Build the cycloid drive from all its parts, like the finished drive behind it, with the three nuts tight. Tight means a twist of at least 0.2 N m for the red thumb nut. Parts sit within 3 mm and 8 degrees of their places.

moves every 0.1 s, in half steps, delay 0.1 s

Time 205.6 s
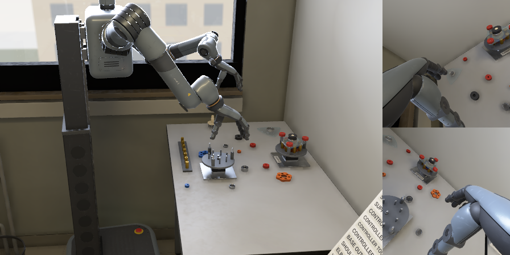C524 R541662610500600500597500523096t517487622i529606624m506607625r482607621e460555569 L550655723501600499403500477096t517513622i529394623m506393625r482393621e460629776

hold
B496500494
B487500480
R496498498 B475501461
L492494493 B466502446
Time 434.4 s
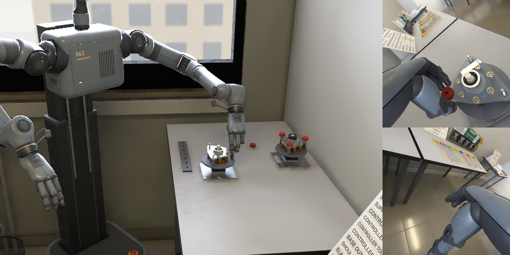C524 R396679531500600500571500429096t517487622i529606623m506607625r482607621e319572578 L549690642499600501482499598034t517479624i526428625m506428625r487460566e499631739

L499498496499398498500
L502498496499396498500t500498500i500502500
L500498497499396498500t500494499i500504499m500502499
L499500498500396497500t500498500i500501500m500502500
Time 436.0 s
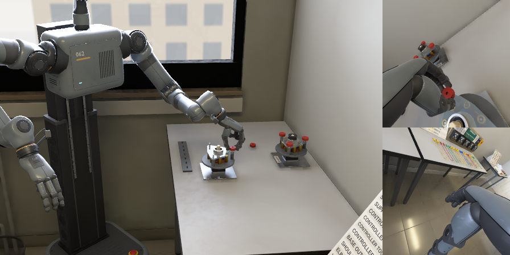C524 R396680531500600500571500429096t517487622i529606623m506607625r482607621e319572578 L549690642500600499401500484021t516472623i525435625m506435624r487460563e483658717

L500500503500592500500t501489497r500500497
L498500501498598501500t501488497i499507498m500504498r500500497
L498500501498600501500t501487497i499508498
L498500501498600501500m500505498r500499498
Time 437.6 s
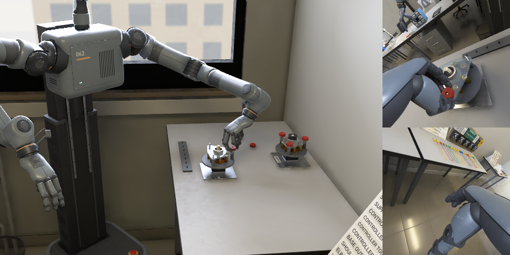C524 R396680531500600500571500429096t517487622i529606623m506607625r482607621e319572578 L549690642500600500592500540020t516472624i525435625m506435624r487458557e509629710

L501498502503566500500t502491498i499506498m500504499r500499500
L500498503500536500500t501497499i500502499m500501499r500499500
L500498503500508500500t500501500i500499500m500499500r500501500
L500498503502484499500t500501500i500499500r500501500
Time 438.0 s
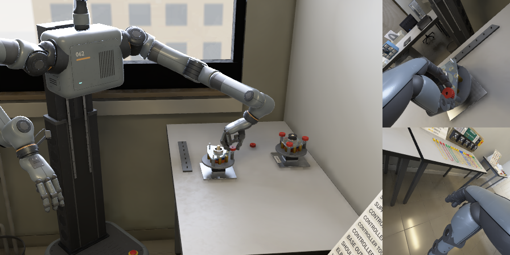C524 R396680531500600500571500429096t517487622i529606623m506607625r482607621e319572578 L549690642499600500600501502022t516473624i525435625m506435624r486457556e510626696

L500500503502466499500t500501500i500498500m500498500
L498500501499436498500t500502500i500497500m500498500
L499500498499410498500t500505500i501493500m500495500r500500502
L498500501499398498500t501505500i500495500r500501505e486516609
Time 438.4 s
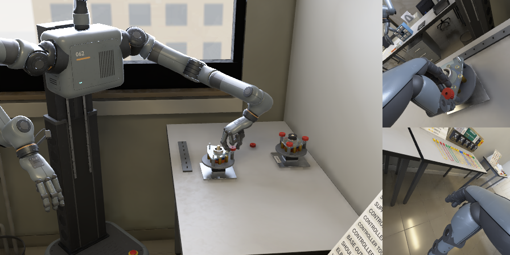C524 R396680531500600500571500429096t517487622i529606623m506607625r482607621e319572578 L549690642500600501593499536026t516475624i525432625m506432624r487458557e510628703

L498498501497394500500t501503500r500502506
L498498501497394500500r500501506
L499498498497396500500r500500505
L498500497497398500500
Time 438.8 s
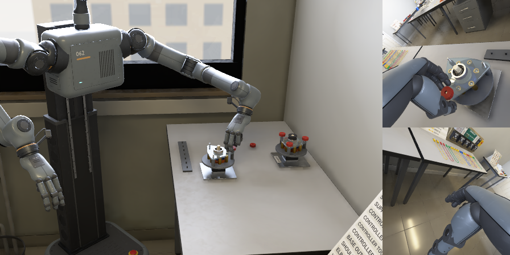C524 R396679531500600500571500429096t517487622i529606623m506607625r482607621e319572577 L549690643500600502542498591034t516478624i526428625m506428624r487460564e505631726

L498500497497400500500r500500502e464508571
L498500497497400500500e455532550
L498498497496400498500
L498498497498398497500e448564505
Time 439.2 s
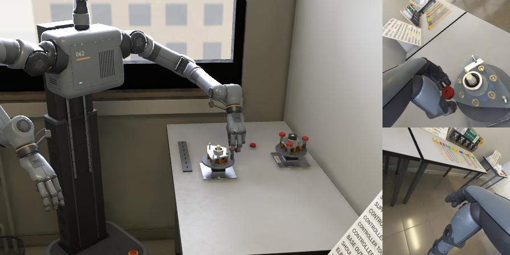C524 R396679531500600500571500429096t517487622i529606623m506607625r482607621e319572578 L549691642499600501470498595034t516479624i526428625m506428624r487460566e497634740

L499496496498396497500t500498500i500502500m500502500
L501498494499396498500t501496500i500503500m500501500
L500500497500396497500t500499500i500502500
L500498497500396497500m500501500
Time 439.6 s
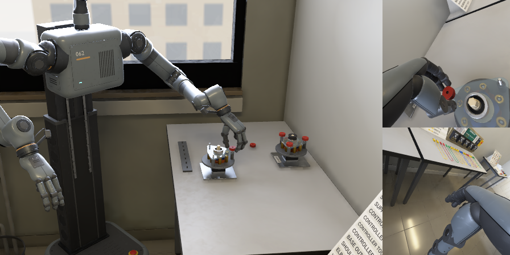C524 R396679531500600500571500429096t517487622i529606623m506607625r482607621e319572578 L549690642499600500413499549030t517476624i526430625m506429624r487460566e487648736

L500498497500396497500t500499500i500503500
L499500496502412499500t500495500i499506500m500505500
L500500497502434499500i499506500e499514433
L499498498502462499500t500495500i499506500m500505500
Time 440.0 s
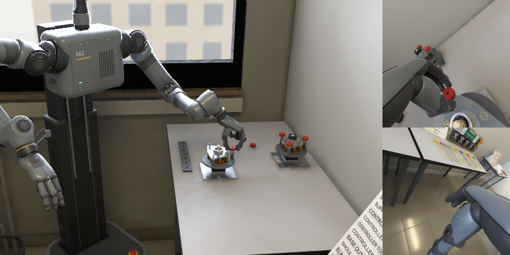C524 R396680531500600500571500429096t517487622i529606623m506607625r482607621e319572578 L549690642499600499402499482025t517474624i525434625m506432625r487460566e483658719

Lt500500499i500501500m500505500
Lt501501500i500501499m500505500
Lt501498500i500504499m500500499
Lt501492499i499507499m500501499r500500499
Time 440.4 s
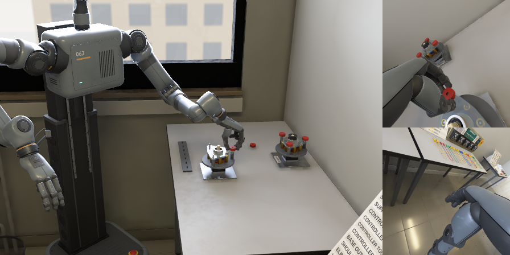C524 R396679531500600500571500429096t517487622i529606623m506607625r482607621e319572578 L549690642500600500404500471022t517475624i525435625m506437625r487460566e483659714

L500500500500518500500t501487497i499508498m500503498r500500497
L500500500500542500500
L500500503500568500500i499508498m500504499r500500497
L500500503500588500500m500503499r500500497
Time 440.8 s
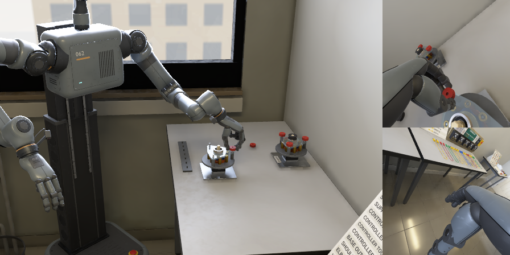C524 R396680531500600500571500429096t517487622i529606623m506607625r482607621e319572578 L549690642500600500400500492020t517472624i525436625m506437624r487460564e483658718

L500500503498598501500t500489497i499509498m500504499r500500497e517454588
L500500503498600501500t500487497i499510497r500500497
L498500504498600501500t500486496i499511497m500505498r500500497
L498500504498600501500
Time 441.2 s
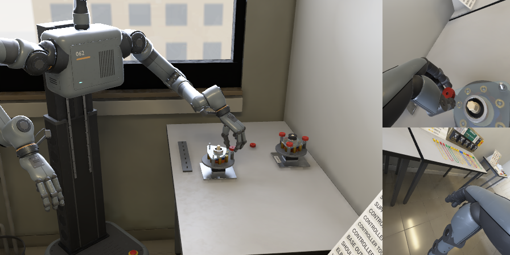C524 R396680531500600500571500429096t517487622i529606623m506607625r482607621e319572578 L549690642500600500420500560019t517472624i525436626m506437624r487460560e487649735

L500500503498600501500r500499498
L501500504500598500500
L501500504501596502500e544454479
L501500504500598503500m500506498r500499499
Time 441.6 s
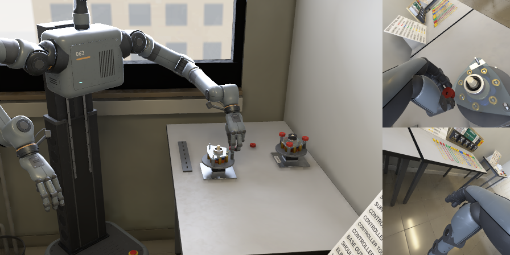C524 R396680531500600500571500429096t517487622i529606623m506607625r482607621e319572578 L549690642501600500480500598019t516471623i525435626m506436624r487459558e496634741

L501500504500602503500
L502500503498602501500
L502500503501602502500
L501500502501602502500
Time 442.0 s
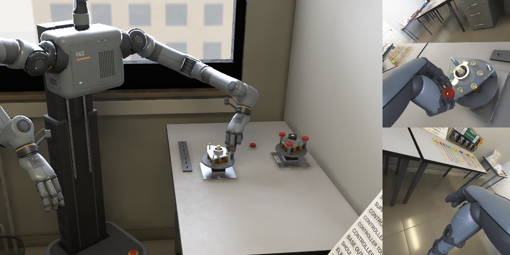C524 R396680531500600500571500429096t517487622i529606623m506607625r482607621e319572578 L549690642501600499551501586019t516471623i525435626m506436624r487458557e504631729

L501500502501602502500
L501500502502602499500
L502498503502590499500
L502498503503572500500t502489497i499510497r500499500
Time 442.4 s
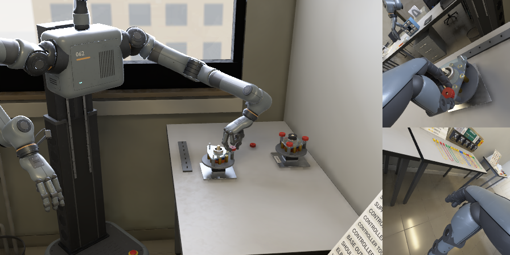C524 R396680531500600500571500429096t517487622i529606623m506607625r482607621e319572578 L549690642500600498596500528019t516471623i525436626m506436624r487458557e510629707

L501498502503544500500t501495499i500504499m500503499
Lt501500500i500499500m500499500r500501500
L501500504502492499500t500501500i500499500r500501500
L501500504500472500500t500501500i500499500m500498500
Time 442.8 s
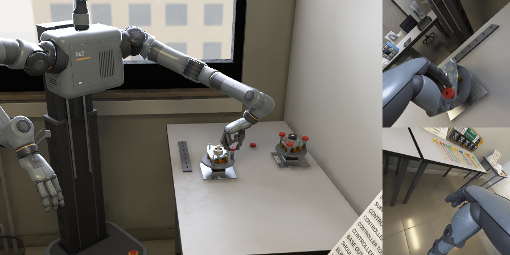C524 R396680531500600500571500429096t517487622i529606623m506607625r482607621e319572578 L549690642499600500600501502022t516473623i525434626m506435625r487458557e510626696

L500500503499444498500t500502500i500498500m500498500
L500500500499416498500t500504500i500496500m500497500e496516589
L500500500500398500500t500506500i501492499m500494500r500501504
L498498501498394501500t501504500i501495499m500494499r500501505
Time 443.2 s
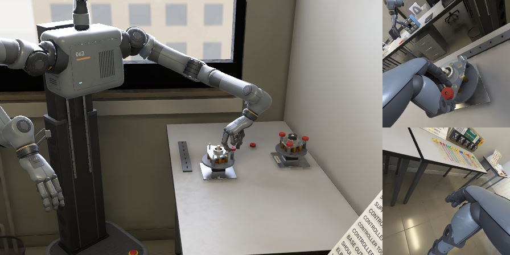C524 R396680531500600500571500429096t517487622i529606623m506607625r482607621e319572578 L549690642501600500588499547028t516476623i525431626m506431625r487458557e510629707

L497498500498394501500m500497499r500501505
L496498498497394500500m500501500r500501506
L498498497497394500500i500501500
L498498497497398500500r500500503
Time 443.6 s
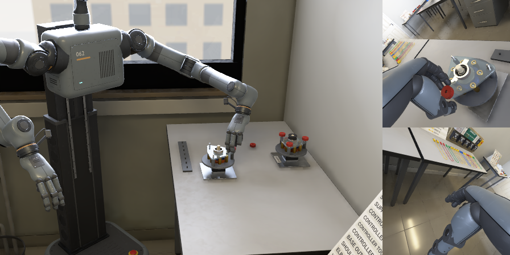C524 R396679531500600500571500429096t517487622i529606623m506607625r482607621e320572578 L549691643501600501530499595035t517479623i526427625m506427624r487460564e504631729

L496498495497400500500e456524554
L496498495497400500500r500500501e449550532
L496498495497398500500
L498496497496396498500
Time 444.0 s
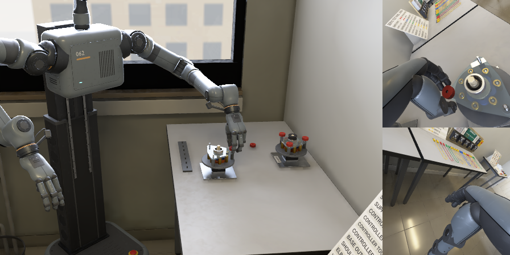C524 R396679531500600500571500429096t517487622i529606623m506607625r482607621e319572578 L549691643499600502458498591034t517479623i526428625m506428624r487460566e495636740

L499498496498396497500t500499500i500501500
L499498496499394498500t501494499i500503499m500503499r500500499
L499498496499394498500t500499500i500501500m500501500r500499500
L500498497499394498500t500495499i500503499m500503499r500500499
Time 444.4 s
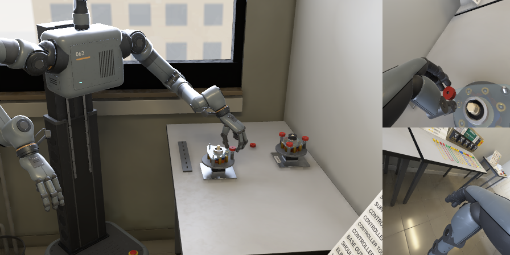C524 R396679531500600500571500429096t517487622i529606623m506607625r482607621e319572578 L549690642499600500407499536029t517476623i526430624m506430624r487460566e486650734

L500498497500406497500t500500501i500501500m500501500r500500501
L499498498500428497500t500497500i500504500m500504500
L499498498500454497500t500502501m500503501
L499500498500478500500t500502500i500504500m500504500
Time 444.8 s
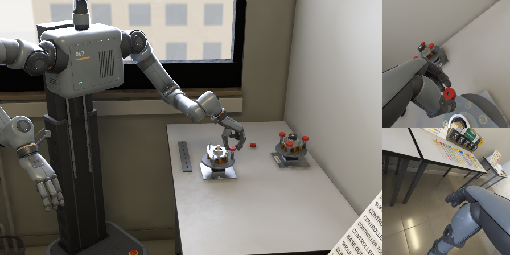C524 R396680531500600500571500429096t517487622i529606623m506607625r482607621e319572578 L549690642500600500403500476026t517475623i525433624m506433624r487460567e483659717

Li500504500m500504500
Li500504500m500505500
Li500499500m500504500
Li500498500m500505500
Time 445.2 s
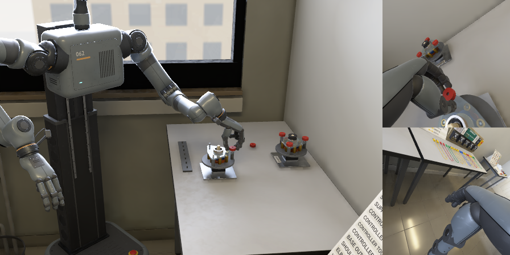C524 R396679531500600500571500429096t517487622i529606623m506607625r482607621e319572578 L549690642500600500404500471024t517477624i525435625m506438625r487460567e482659713

Lt500496499i500502499m500501499r500500499
Lt501491498i500505499m500503498r500500497
Lt501487497i499507498m500505497
L500500500500510500500t501492499i500505499m500504499r500500497
L500498500500532500500r500500497
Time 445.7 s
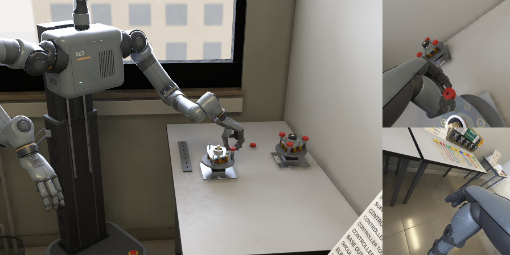C524 R396680531500600500571500429096t517487622i529606623m506607625r482607621e319572578 L549691642500600500404500471020t517474623i525436624m506439624r487460564e482659713

L500498500500558500500m500503499r500500497e509482561
L500500500500582500500r500500497
L500500500498594501500
L499500498498600501500t500491498i500506499m500504498r500500497
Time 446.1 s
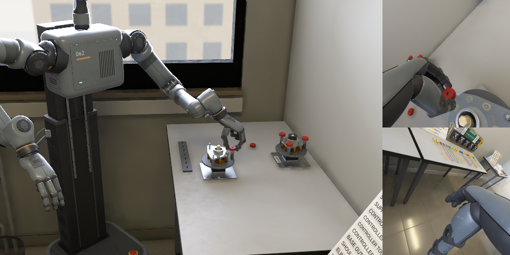C524 R396679531500600500571500429096t517487622i529606623m506607625r482607621e319572578 L549690642500600501402500519020t517474623i525436624m506439624r487460560e484656725

L499500498498600501500t500490498e531438570
L499500498498600501500t501489497i499507498m500505498r500499498
L497500500498600501500
L498500501498598501500r500499499
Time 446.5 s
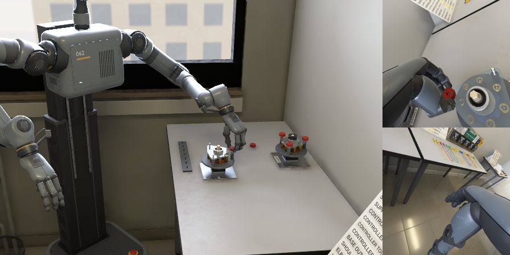C524 R396679531500600500571500429096t517487622i529606623m506607625r482607621e319572577 L549690642500600501440500580020t516473623i525436625m506439624r487459558e490643739

L498500501498596501500r500499499
L498500501498598501500e540470464
L497500500498600501500
L497500500500600503500
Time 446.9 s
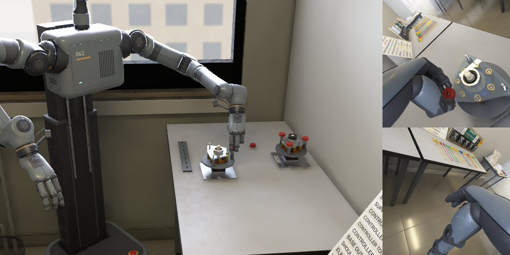C524 R396680531500600500571500429096t517487622i529606623m506607625r482607621e319572578 L549690641501600500509500600019t517473623i525436624m506439624r487458557e500632738

L497500500501602502500
L497498500500602500500
L497498500500600500500
L498500501500600500500
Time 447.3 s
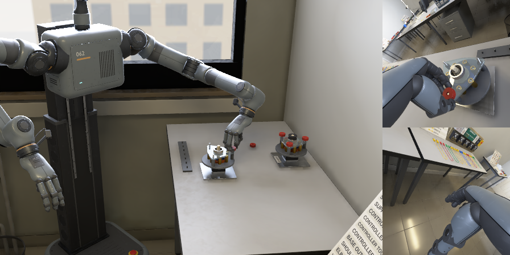C524 R396680531500600500571500429096t517487622i529606623m506607625r482607621e319572578 L549690641500600499574501567020t517474623i525436624m506439624r487458557e507631720

L498498501502596499500
L498498501502580499500
L500498503502556499500t501493499i500504499m500502499
L500498503502528499500t500499500i500501500m500501500
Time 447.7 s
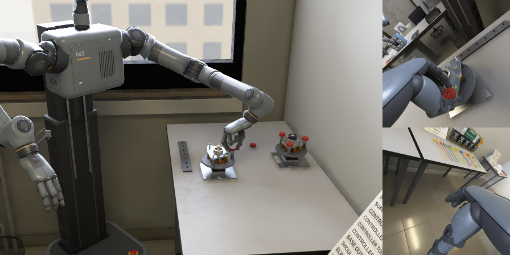C524 R396680531500600500571500429096t517487622i529606623m506607625r482607621e319572578 L549691641499600498600501509020t517474623i525436624m506439624r487458557e510627700

L500498503502502499500t500501500i500499500m500499500
L501500502502480499500t500501500i500498500m500498500
L501500502502456499500t500501500i500498500m500497500
L501500502499426498500t500502500i500497500m500497500
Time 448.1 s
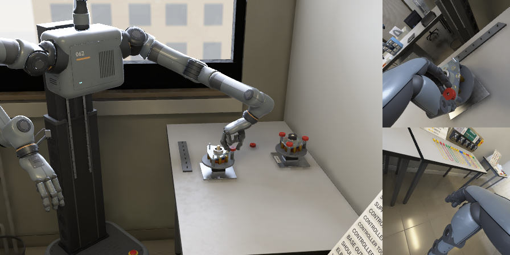C524 R396680531500600500571500429096t517487622i529606623m506607625r482607621e319572578 L549690641500600499599501513024t517476623i525435625m506437624r487458557e510627698

L501500502499406498500t500504500i501494500m500492500r500501503e491516600
L501498502500396500500m500492500r500501505
L501498502498396501500t500501500r500502506
L498500501498394501500r500501506
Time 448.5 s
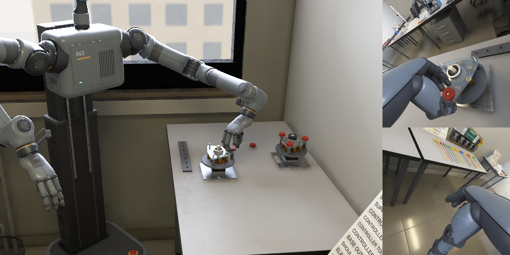C524 R396679531500600500571500429096t517487622i529606623m506607625r482607621e319572577 L549690642500600500569499573034t517479623i526429625m506429624r487459561e508630716

L500500500497396500500
L500500500499398498500r500500503
L499500498499400498500e460516563
L498498497497402500500e452540542
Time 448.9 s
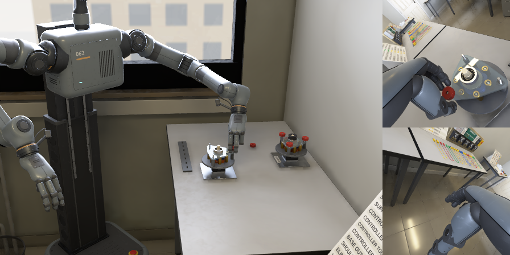C524 R396679531500600500571500429096t517487622i529606623m506607625r482607621e319572577 L549691642500600501500499600034t517479623i526428625m506428624r487460566e501631736

L498498497497400500500
L499498498499398498500
L500498497498398497500t500497500i500502500m500502500
L500498497499396496500i500501500m500501500
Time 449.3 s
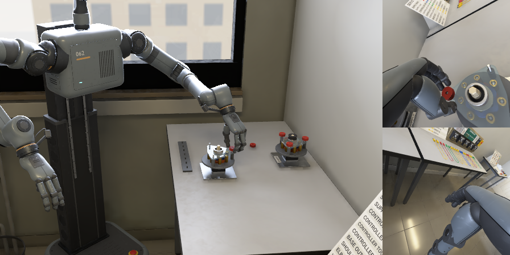C524 R396679531500600500571500429096t517487622i529606623m506607625r482607621e319572578 L549691642499600500433499574034t517479623i526428625m506428624r487460566e491641740

L500500497500394497500t501493499i500503499m500503499r500499498
L500498497502394499500t500499500i500501500m500501500r500500501
L500498497502400499500t500496500i500502500m500503500r500500499
L500498497502420499500t500493499i500504500m500504500r500500497
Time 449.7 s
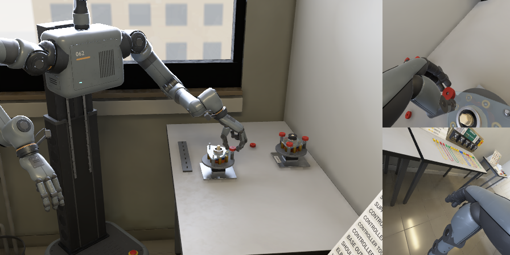C524 R396679531500600500571500429096t517487622i529606623m506607625r482607621e319572578 L549690642499600499400499506027t517474623i526431624m506430624r487460566e484655726

L499498498500442497500t501489498i500506499m500505499r500500497
L500498500500470497500r500500497
L503498500502490499500t502490498i500506499m500505499r500500497
hold
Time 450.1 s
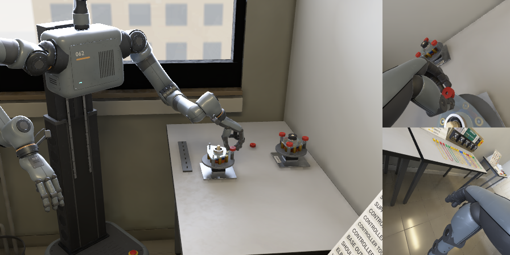C524 R396680531500600500571500429096t517487622i529606623m506607625r482607621e319572578 L549691642500600499404500471021t516471623i525434624m506434624r487460562e482659714

Lt502489497r500500497
L500500500500506500500t502488497i500506499m500504499
L500500500500526500500r500499497
L500500500500550500500
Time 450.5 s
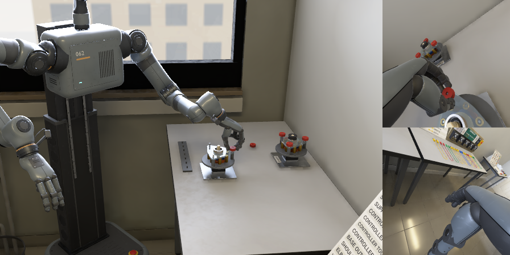C524 R396680531500600500571500429096t517487622i529606623m506607625r482607621e319572578 L549690642500600500403500475020t516471623i525435624m506436624r487460559e482659714

L498500501498574501500e511476577
L500500503498592501500r500499499
L500500503500600500500
L500500503500600500500
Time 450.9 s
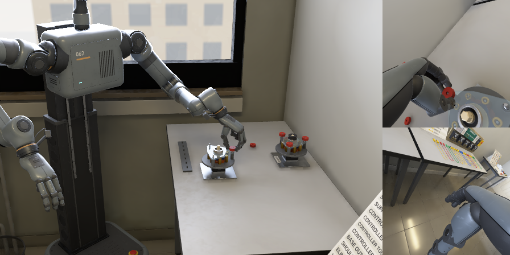C524 R396679531500600500571500429096t517487622i529606623m506607625r482607621e319572578 L549690642500600500405500532019t517471623i525435625m506436624r487458557e484655728

L500502503498600501500
L500502503498600501500
L500500503498598501500
L501502504498596501500
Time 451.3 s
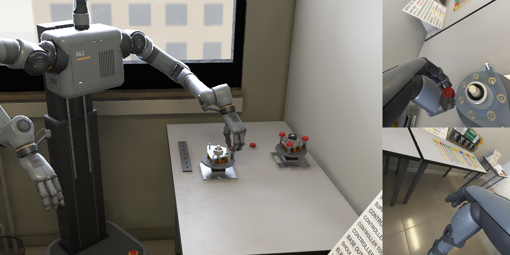C524 R396679531500600500571500429096t517487622i529606623m506607625r482607621e319572578 L549690642500600501452500588019t517471623i525434625m506435624r487458557e491641740

L502502503500598503500
L501500502500600503500
L501500502500600503500
L501500502500602500500
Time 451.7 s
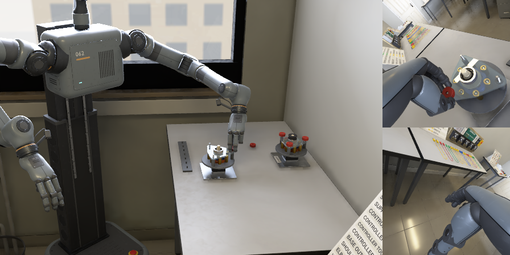C524 R396680531500600500571500429096t517487622i529606623m506607625r482607621e319572578 L549690642500600500522500598019t517470623i525434625m506435624r487458557e501631735

L501500502500602500500t500490497i499508498m500505498r500499500
L500500500501602502500
L502500499503602500500
L503500500503598500500
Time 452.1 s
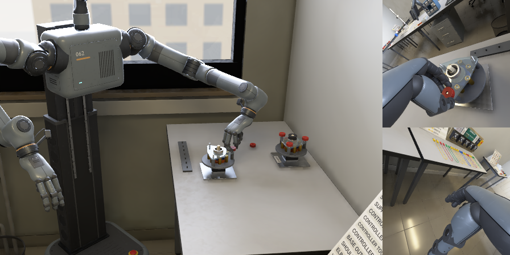C524 R396680531500600500571500429096t517487622i529606623m506607625r482607621e319572578 L549690642500600499583500556019t516470623i525434625m506435624r486457557e508630716

L503500500503584500500
L501500502502566499500t500492498i500506498m500504498
L501500502502536499500t500497500i500502500m500501500
Lt500501500i500499500m500499500
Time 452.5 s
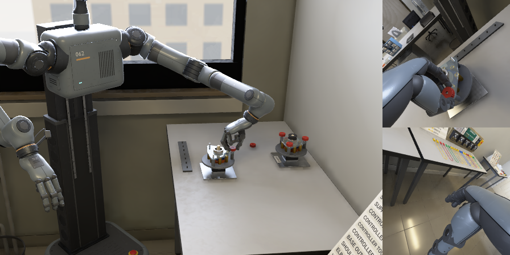C524 R396680531500600500571500429096t517487622i529606623m506607625r482607621e319572578 L549691642500600499600500504020t516471623i525434625m506435624r486457557e510627698

L501500502502486499500t500501500i500499500m500499500
L500500503500464500500t500502500i500498500m500498500
L500500503500436500500t500502500i500498500m500498500
L498500501500410500500t500505500i500495500m500496500r500501501
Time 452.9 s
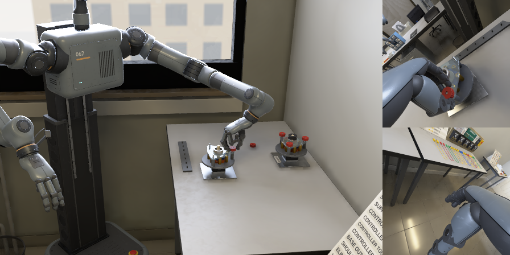C524 R396680531500600500571500429096t517487622i529606623m506607625r482607621e319572578 L550690642501600499598500520024t516472623i525432625m506432625r486457557e510627699

L498500501500398500500t501505500m500496500r500501505e485518608
L497498502498396501500i500498500r500501505
L496498501498396501500r500501505
L497500500498394501500r500501505
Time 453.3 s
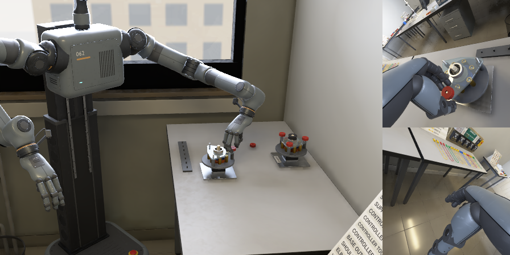C524 R396679531500600500571500429096t517487622i529606623m506607625r482607621e319572578 L549691643500600501559499581033t517477623i526428625m506428625r487458561e507631720

L499500498497396500500r500501504
L496500498497400500500r500501503e461510571
L495500496497402500500t500501501e454534548
L496500495497402500500
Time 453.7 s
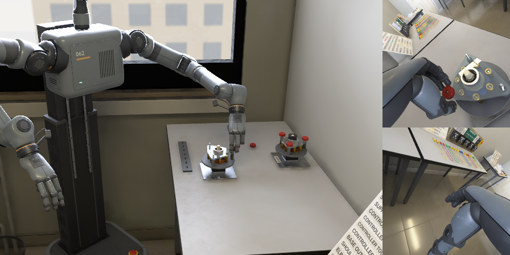C524 R396679531500600500571500429096t517487622i529606623m506607625r482607621e319572578 L549691643499600501488499599033t517478623i526428625m506428625r487460566e499632738

L499498496499398498500e448566502
L499498496499396498500t500498500i500502500m500502500
L499500496499396498500t500495499i500503499
L500500497500396497500t500498500i500502500
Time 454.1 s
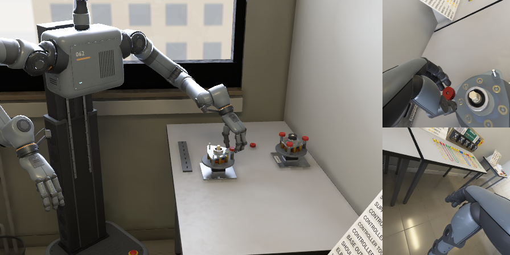C524 R396679531500600500571500429096t517487622i529606623m506607625r482607621e319572578 L549691642499600499423499564032t517478624i526429625m506429625r487460566e489645739

L500500497500394497500
L500500497502396499500t500499500i500501500m500502500
L500500497502412499500t500495500i499506500m500505500
L499500498502434499500m500505500
